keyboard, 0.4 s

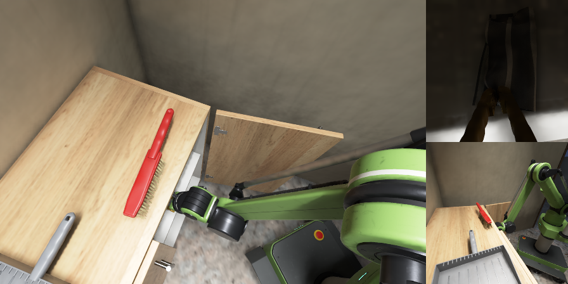R -121 893 176, -52 84 17, 31 0 95, 2. Camera 1384, 8 90 44, 100 -9 0

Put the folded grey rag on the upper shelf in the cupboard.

> a3 f3 s4 e1
